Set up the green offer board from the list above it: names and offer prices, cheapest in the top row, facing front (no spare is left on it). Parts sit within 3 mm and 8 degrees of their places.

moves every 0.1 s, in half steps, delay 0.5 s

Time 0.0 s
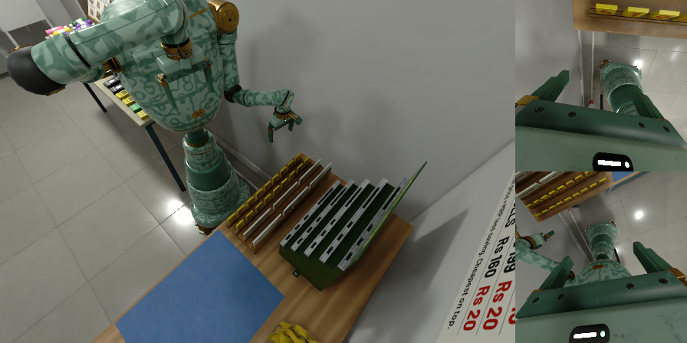C555 R449608393500600500420500440110e385565361 L522708448500600500420500440110e466675488

hold
R500496500 L500496500
R500486500e497480503 L500488500e500488500
R499476502e495464505 L500476500e501474504
R499466502e495454505 L499464502e501464506
R499456502e496450507 L499456502e500460500
R498446500e496446509 L500448500e495456489
R500450500e496448507 L500450500e495456489
R500458500e497452505 L500456500e498458499
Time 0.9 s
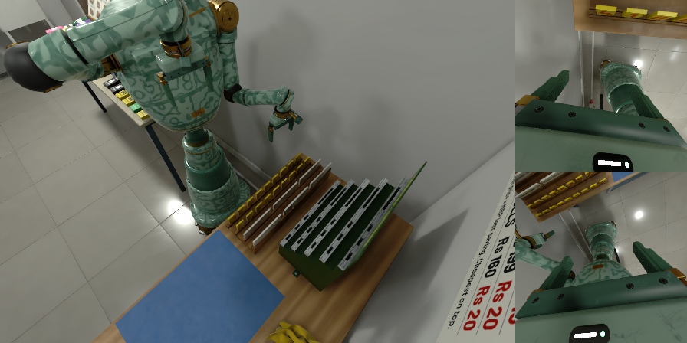C555 R449606393500600500420500440110e385563362 L522706447500600500420500440110e466674488

R500460500e497456503 L500460500e500460502
R500458500e497456503 L500458500e500460500
R500458500e499458502 L498458500e498460500
R500462500e499458502 L498462500e501460504
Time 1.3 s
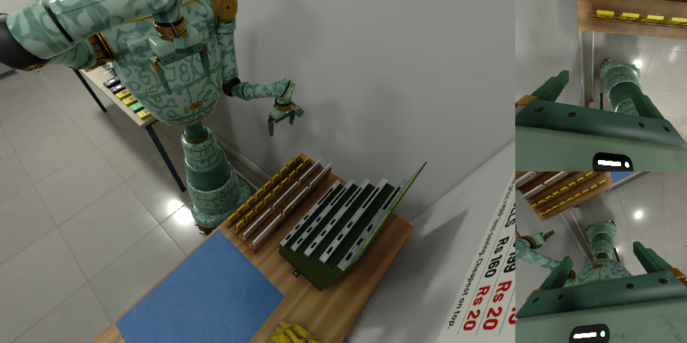C555 R449596394500600500420500440110e384552363 L522696448500600500420500440110e465665487

R498462500e499458502 L500462500e501460504
R499460502e499458502 L500460502e500460500
R500458502e499458502 L500458500e500460500
R500460500e499458502 L500460500e500460502
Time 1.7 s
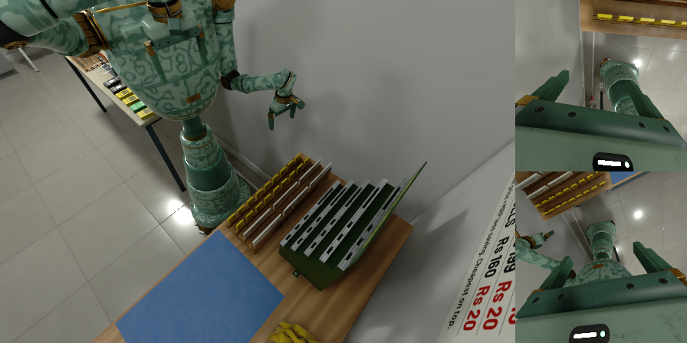C555 R449586393500600500420500440110e383541364 L522686448500600500420500440110e465656487

R500460500e499458502 L500460500e500460502
R500460500e498458500 L498462500e500460502
R498460500e499456502 L498460500e498460500
R498460500e499458502 L500460502e500460500
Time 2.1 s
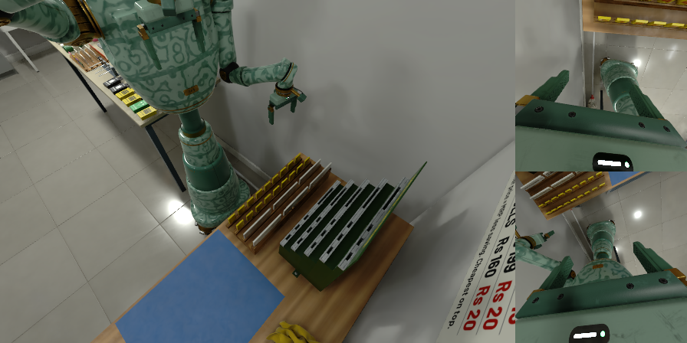C555 R449578394500600500420500440110e383532365 L522677448500600500420500440110e465647487

R500464500e500460500 L500464502e503462505
R500476500e501468498 L500474500e508464515
R500488502e500482498 L500488500e505480511
hold
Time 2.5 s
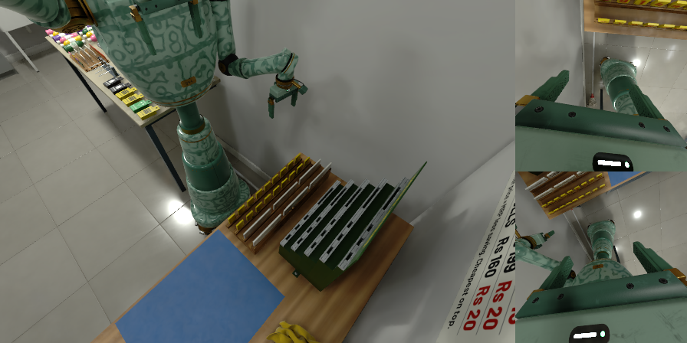C555 R449569393500600500420500440110e383522365 L521669448500600500420500440110e465638487

hold
hold
R498498500
hold
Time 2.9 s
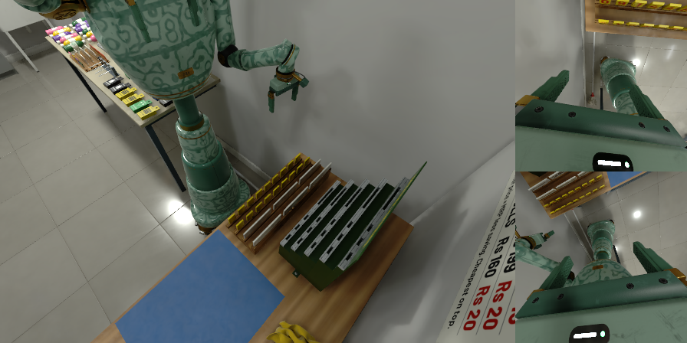C555 R449562393500600500420500440110e383514365 L522662448500600500420500440110e466629489

Le506500509
Le517502521
Le522502526
hold
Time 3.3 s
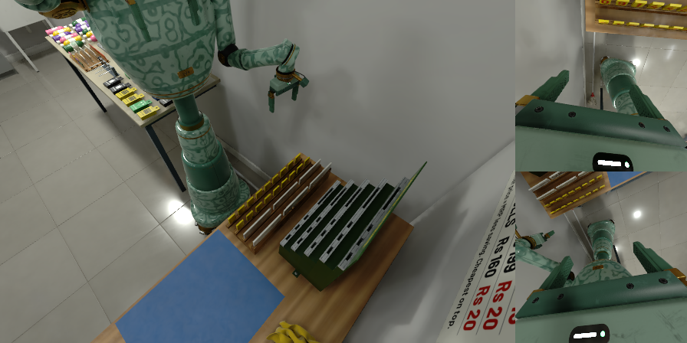C555 R449562393500600500420500440110e383513365 L522662448500600500420500440110e466629489

hold
L498498500
hold
hold
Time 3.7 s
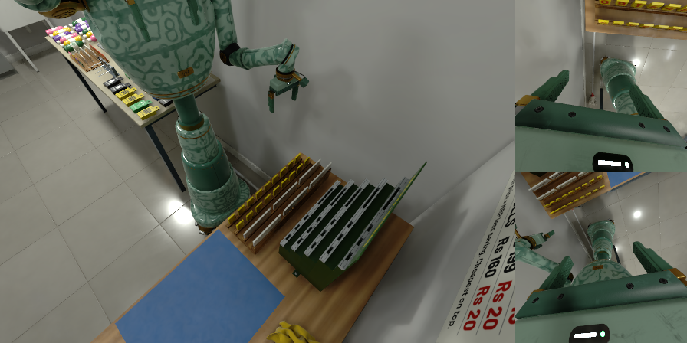C555 R449562393500600500420500440110e383513365 L522662448500600500420500440110e468629491

hold
B502500496
B505500487
B509500477
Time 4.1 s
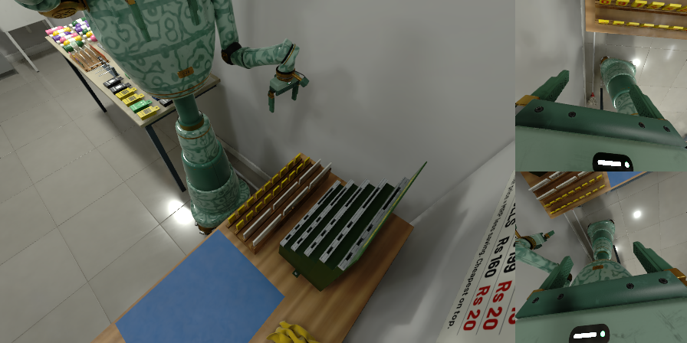C555 R449562393500600500420500440110e383513365 L522662448500600500420500440110e469629493

B514499467
B517499458
B520499450
B523498444
B526498438
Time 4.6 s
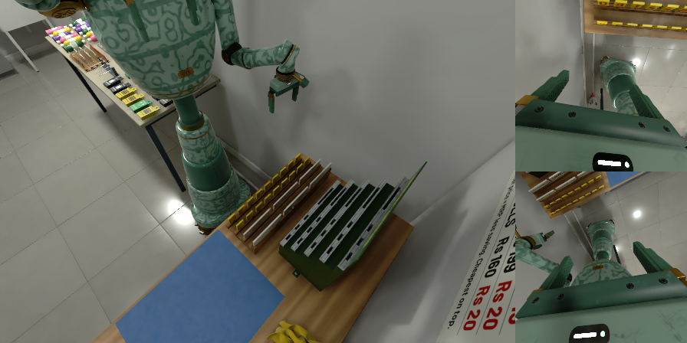C555 R448562393500600500419500441110e381513365 L522662445500600500419500441110e470629491

B527498434
B527498432
B528498432
B528498433
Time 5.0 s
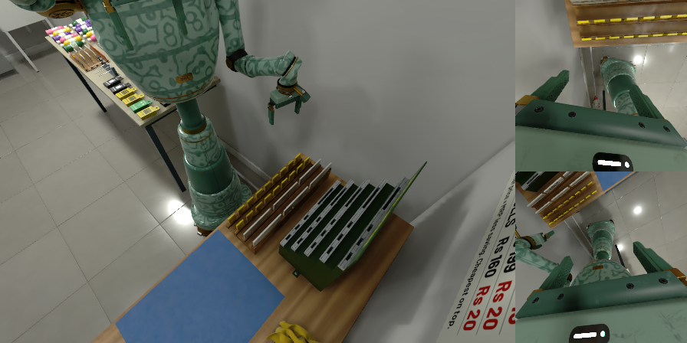C555 R442562382500600500412500452110e372513363 L522662425500600500412500452110e476629477

B526498435
B524498441
B522498446
B519499454
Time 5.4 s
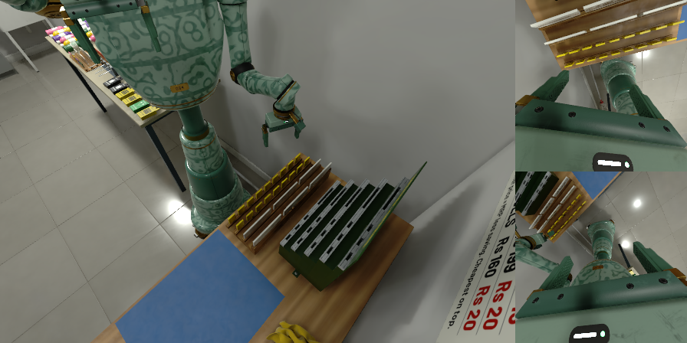C555 R429562367500600500404500471110e357513363 L516662393500600500404500470110e482629454

B516500462
B512500472
B507500482
B503500492
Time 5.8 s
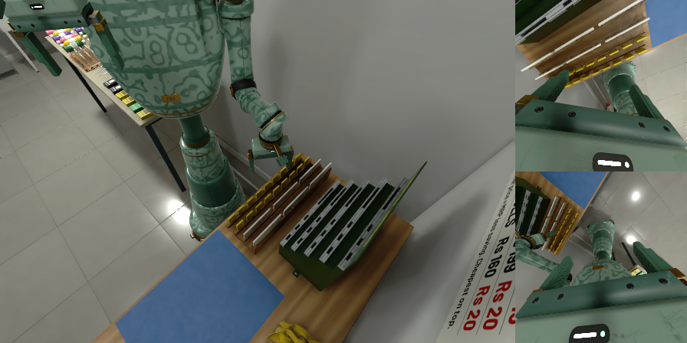C555 R414562355500600500401500490110e343513366 L504662364500600500401500490110e483629430

hold
hold
hold
hold
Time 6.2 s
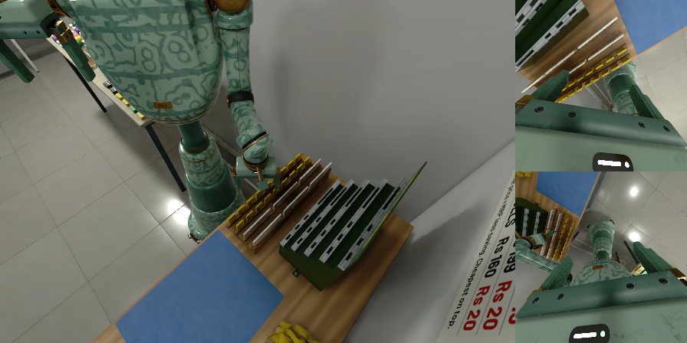C555 R404562349500600500400500502110e334513368 L494662347500600500400500502110e481629415

hold
hold
hold
L506494499493498496500
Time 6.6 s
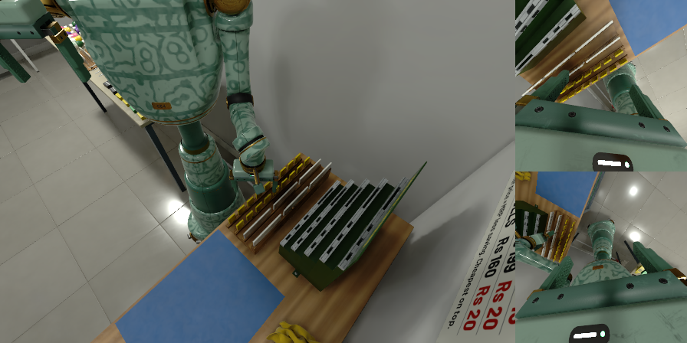C555 R403562349500600500400500503110e333513369 L493662346500600500400500503110e481629414

L515490494485498489500
L523484493480496484500
L528478489473494480500
L532472488470496478500
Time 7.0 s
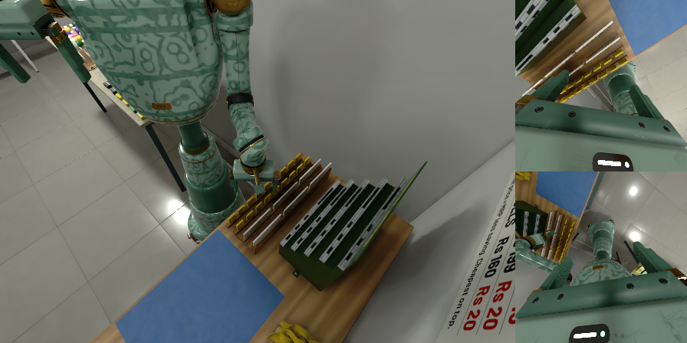C555 R403562349500600500400500503110e333513369 L493662346500600500400500503110e481629414

L536468487470496478500
L538466485470494478500
L540466487470494478500
L542462486470494478500
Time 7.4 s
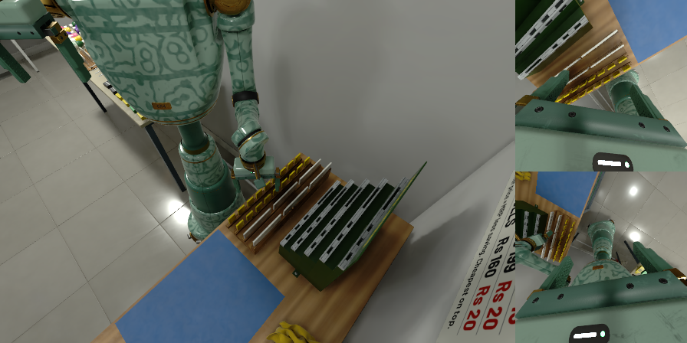C555 R403562349500600500400500503110e333513369 L496660345508599491400508501110e487630418

L540458489470496478500
L543458490470496478500
L543458490470494478500
L543458490468494479500e549478524
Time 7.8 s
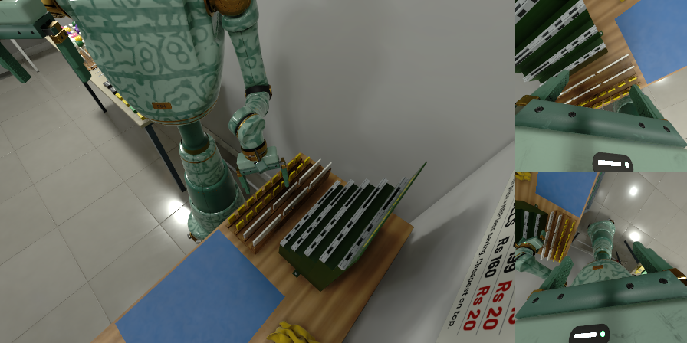C555 R403562349500600500400500503110e333513369 L504653342525592469403524493110e498629426

L540460489470494478500e548478522
L540462489470494476500
L541460490470494476500
L537460491470496478500
